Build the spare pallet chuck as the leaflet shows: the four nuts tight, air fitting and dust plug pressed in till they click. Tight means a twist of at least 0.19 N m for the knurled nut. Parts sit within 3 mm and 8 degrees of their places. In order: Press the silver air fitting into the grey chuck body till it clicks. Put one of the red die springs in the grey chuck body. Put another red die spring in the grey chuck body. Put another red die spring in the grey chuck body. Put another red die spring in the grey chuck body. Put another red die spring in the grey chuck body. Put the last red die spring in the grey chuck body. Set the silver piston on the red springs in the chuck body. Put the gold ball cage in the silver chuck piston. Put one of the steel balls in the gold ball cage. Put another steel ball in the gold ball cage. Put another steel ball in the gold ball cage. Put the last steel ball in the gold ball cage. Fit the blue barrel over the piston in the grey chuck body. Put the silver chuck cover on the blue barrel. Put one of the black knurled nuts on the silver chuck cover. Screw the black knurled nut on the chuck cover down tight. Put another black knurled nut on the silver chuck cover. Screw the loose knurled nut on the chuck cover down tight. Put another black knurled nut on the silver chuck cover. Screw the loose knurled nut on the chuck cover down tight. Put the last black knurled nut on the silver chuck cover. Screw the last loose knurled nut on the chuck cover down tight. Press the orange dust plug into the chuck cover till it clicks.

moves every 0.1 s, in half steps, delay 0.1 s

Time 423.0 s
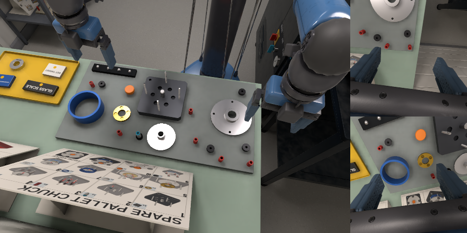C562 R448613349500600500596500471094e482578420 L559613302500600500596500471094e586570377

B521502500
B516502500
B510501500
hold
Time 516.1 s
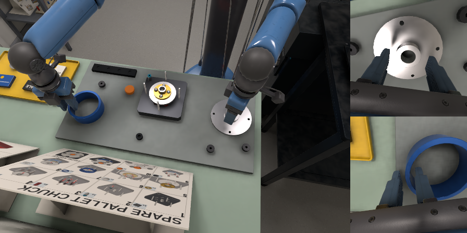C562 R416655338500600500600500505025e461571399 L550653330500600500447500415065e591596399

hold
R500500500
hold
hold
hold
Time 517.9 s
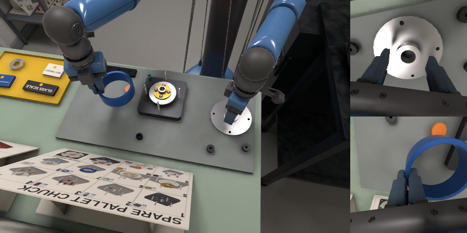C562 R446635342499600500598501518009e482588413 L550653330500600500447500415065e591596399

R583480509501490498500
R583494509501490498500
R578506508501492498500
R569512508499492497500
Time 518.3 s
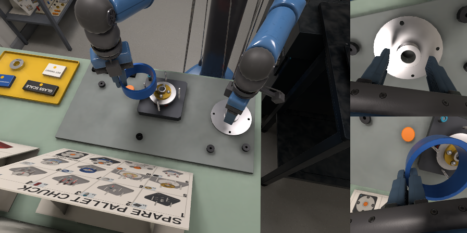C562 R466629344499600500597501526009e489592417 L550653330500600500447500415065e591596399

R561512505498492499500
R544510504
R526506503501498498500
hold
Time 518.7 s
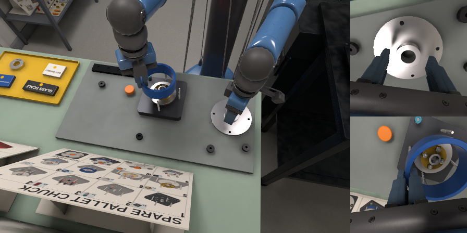C562 R479632345499600500595501530009e494594421 L550653330500600500447500415065e591596399

hold
R500498500
hold
R502498501
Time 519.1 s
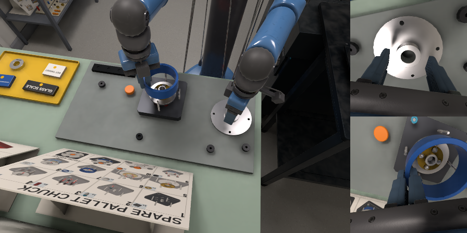C562 R481633345500600500595500531009e495594421 L550653330500600500447500415065e591596399

R502502501
R502508501
R502512501
R502510501
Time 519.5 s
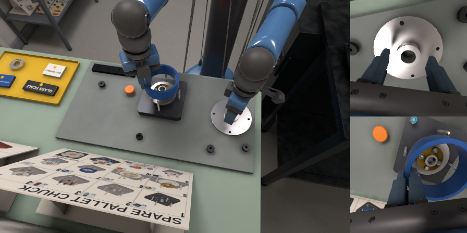C562 R481634345500600500595500531009e495594422 L550653330500600500447500415065e591596399

R500504500
R500500500
hold
hold
R500512500
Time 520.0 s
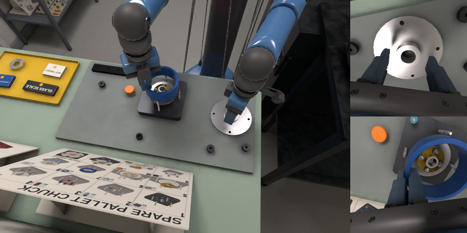C562 R481636345500600500595500531009e495594422 L550653330500600500447500415065e591596399

R500528500
R500534500
R500532500
R500524500
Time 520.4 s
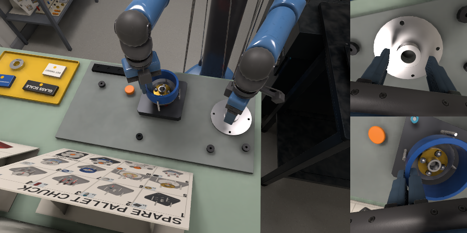C562 R481641345500600500595500531009e495594423 L550653331500600500447500415065e591596399

R500514500
R502506501
hold
hold
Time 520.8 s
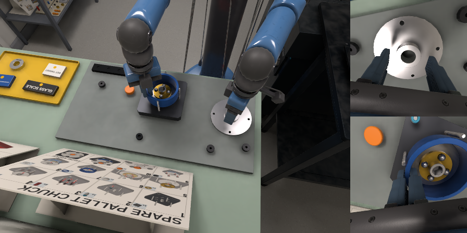C562 R481645345500600500595500531009e495594423 L550653330500600500447500415065e591596399

R500510500 L500510500
R500522500 L500520500
R500522500 L500522500
R500514500 L499520502
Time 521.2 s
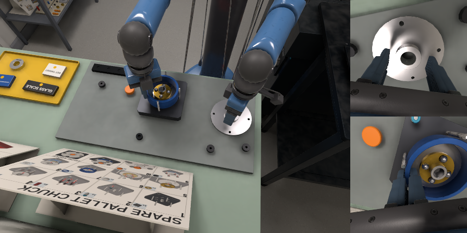C562 R481648345500600500595500531009e495594424 L550656330500600500447500415065e591596399

L499512502
hold
R500502500 L500500500
R502504501500500500510 L500500500500500500469
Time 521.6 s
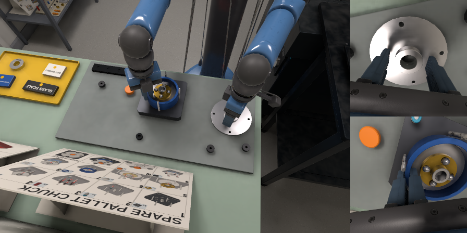C562 R481649345500600500595500531009e495594424 L550658331500600500447500415065e591596399

R502504501500500500505
hold
hold
hold
R500500500
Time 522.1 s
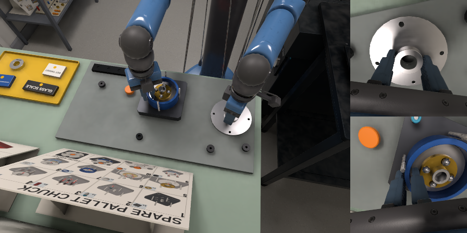C562 R481650345500600500595500531014e495594424 L550658331500600500447500415047e591596399

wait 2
R500476500 L492486502
R497452501 L478472506
R486438508 L456444512
R469438517500500500527 L441420519
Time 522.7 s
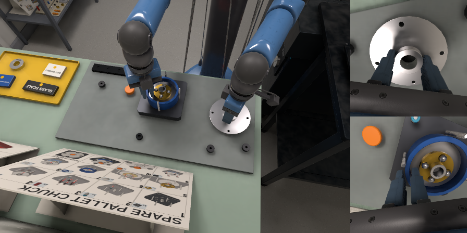C562 R481645345500600500595500531014e495594424 L548657331500600500447500415047e590596399

R445458528 L431412523
R423484537 L428418525
R410506540 L426428524
R407522541 L427442523
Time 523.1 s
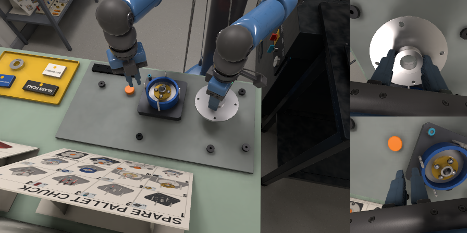C562 R469636350500600500595500531014e492595425 L534640336500600500447500415047e584594397

R407544541 L430460522
R408560539 L430476525
R418564538 L430486525
R430558533 L429492524
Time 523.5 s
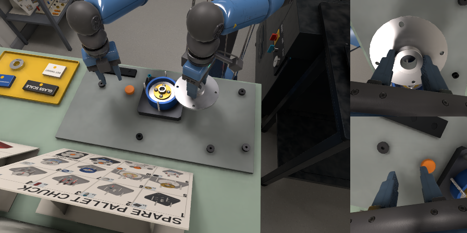C562 R448645359501600500595499531041e487595429 L518632341500600500447500415047e575591394

R449542524 L430496525
R469524514 L431500523
R487510506 L440504521
L448508518
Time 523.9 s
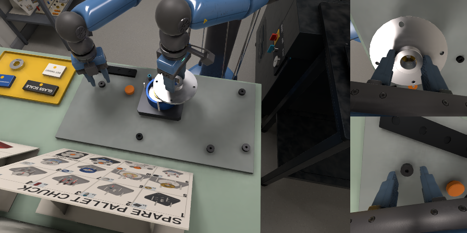C562 R436655364501600500595499531041e484595429 L502633346501600500447500415047e566586393

L464504514
L479498509
hold
L499494502
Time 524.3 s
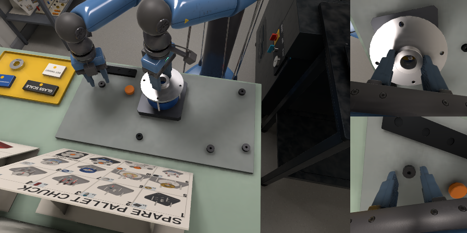C562 R436655365500600500595500531041e484595429 L493636349500600500447500415047e560583392

hold
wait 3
L502492501
R501498503 L502490501
hold
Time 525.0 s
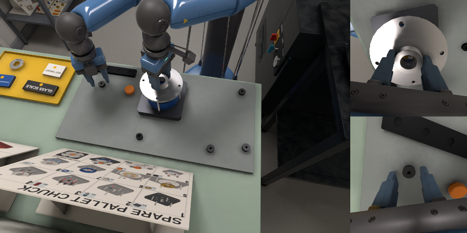C562 R436655365500600500595500531041e484595429 L493636349500600500447500415047e560583392

hold
hold
L501500503
L501506503
L501508503
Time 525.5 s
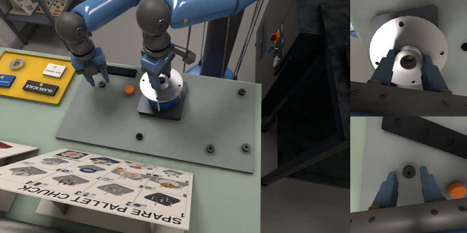C562 R436655365500600500595500531041e484595429 L493636349500600500447500415047e560583393

L500506500
L502502501
hold
hold
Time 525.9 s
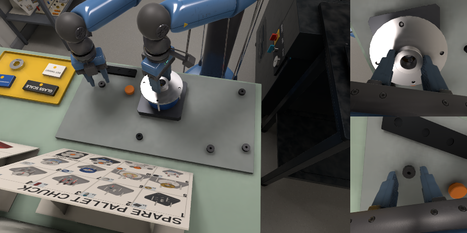C562 R436655365500600500595500531041e484595429 L493639349500600500447500415047e560583393

hold
R502508501500494500500 L499504502
R502518501500488500500 L499514502
R501520503500488500500 L502514501
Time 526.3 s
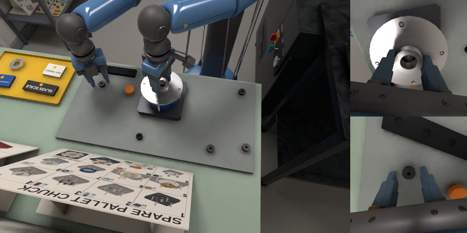C562 R436657365500600500594500534041e484595429 L493641349500600500447500415047e560583393

R501518503500492500500 L500506500
R501510503500496500500 L502500501
R502502501
hold
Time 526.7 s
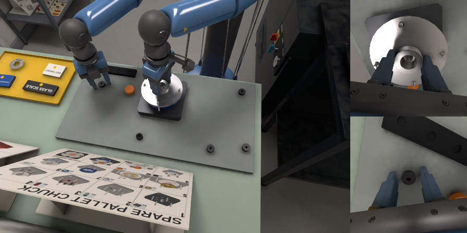C562 R436660365500600500592500539041e483595429 L493643349500600500447500415047e560583392

R502498501500500500470 L502504501500500500510
L502504501500500500509
hold
hold
hold
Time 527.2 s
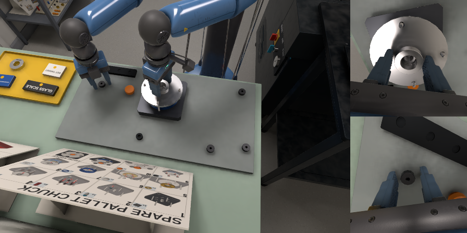C562 R437660365500600500592500539041e483595429 L493643349500600500447500415057e560583392

hold
hold
hold
hold
hold
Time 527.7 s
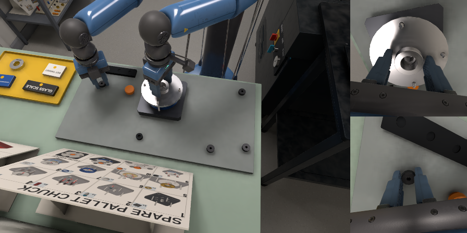C562 R436660365500600500592500539024e483595429 L493644349500600500447500415056e560583392

hold
hold
R498500499
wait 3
R511490497499488502500 L502478497500498500500
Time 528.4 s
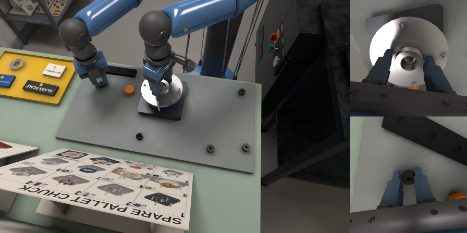C562 R436660365500600500592500539024e483594429 L493643349500600500447500415056e560583393

R525478493499472502500 L508458491500490500500
R542462487500452500500 L526460471500472500500
R559448481501434498500 L543474449500450500485
R570444478501424498500 L559494430500432500500
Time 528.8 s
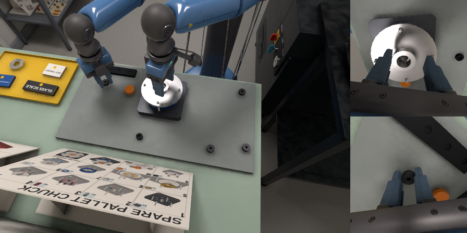C562 R443654363500600500578500563024e486595430 L497636345500600500461500408056e561583391

R573444477500420500500 L569516417500420500500
R573446477500420500500 L572534412500416500500
R572450479501420498500 L570544411500416500500
R570462478501420498500 L569550413500416500500
